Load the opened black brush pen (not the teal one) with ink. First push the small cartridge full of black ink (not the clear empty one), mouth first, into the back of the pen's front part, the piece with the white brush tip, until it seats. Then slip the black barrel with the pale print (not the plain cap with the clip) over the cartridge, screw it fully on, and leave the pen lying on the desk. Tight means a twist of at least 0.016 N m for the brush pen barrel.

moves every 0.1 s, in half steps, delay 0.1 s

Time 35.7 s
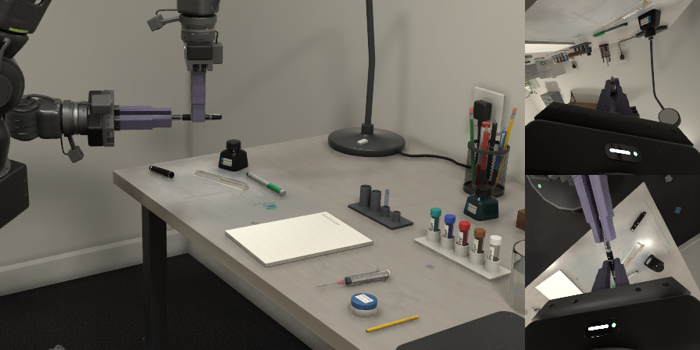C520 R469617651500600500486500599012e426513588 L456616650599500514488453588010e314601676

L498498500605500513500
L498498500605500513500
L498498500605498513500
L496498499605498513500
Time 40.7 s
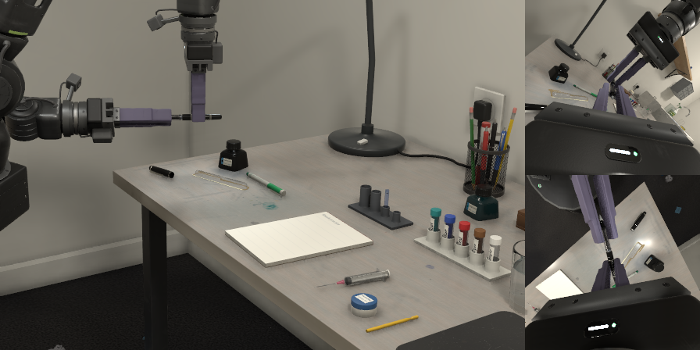C520 R469617651500600500486500599012e425514587 L456616650599501515512439421017e318587677

L498498500397500486500e481560493
L498498498395500485500e494516497
L498498498395500485500e500500500
L496498499395500485500e500500500
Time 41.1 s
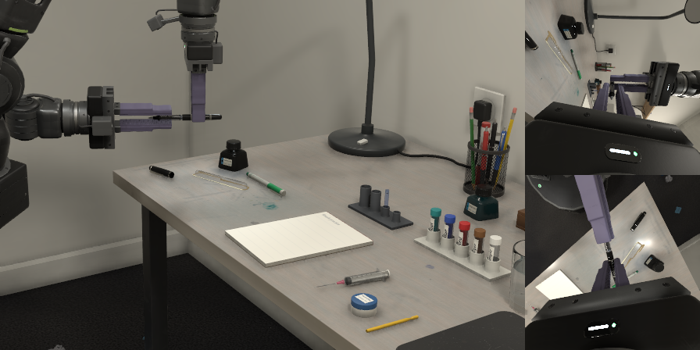C520 R469617651500600500486500599012e426513588 L456615650599500515502400491017e314601676

L496498499395500485500e500500500
L498498498395500485500e502498500
L498500498393500487500e502496500
L498498500401500488497e502496500
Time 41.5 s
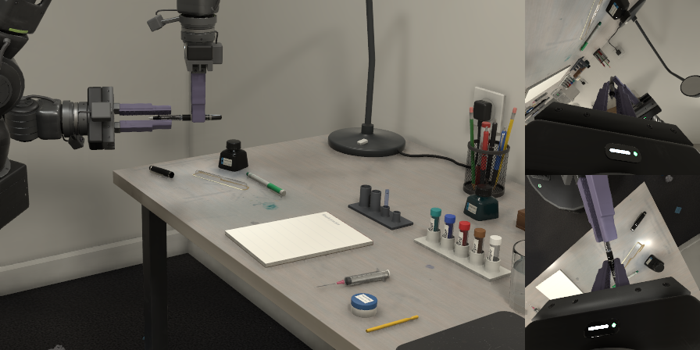C520 R469617651500600500486500599012e426513588 L456616650599500515490426566017e314601676

L498498500437500491500e500500500
L498498498476500496500
L498498498494500499500
hold
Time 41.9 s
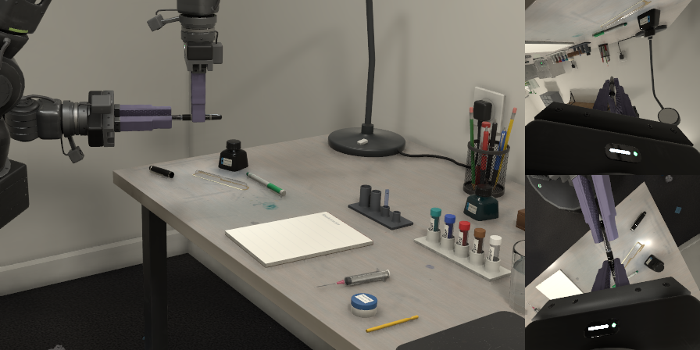C520 R469617651500600500486500599012e426513588 L456616650599500515487458590015e314601676

L496498499500500500497
hold
L498498500502500500497
hold
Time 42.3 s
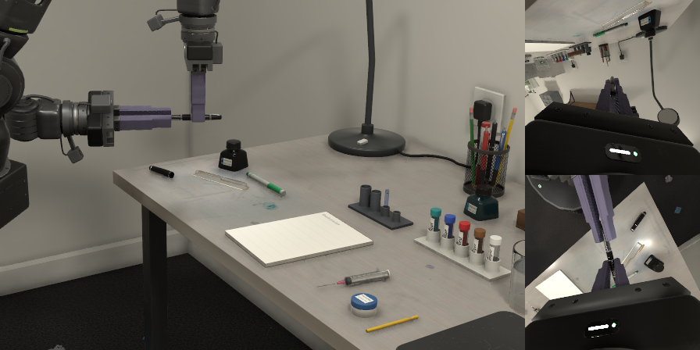C520 R469617651500600500486500599012e426513588 L456616650599500515487458590011e314601676

hold
L498498500546500504500
L498498500592500510500
L498498500605500515500
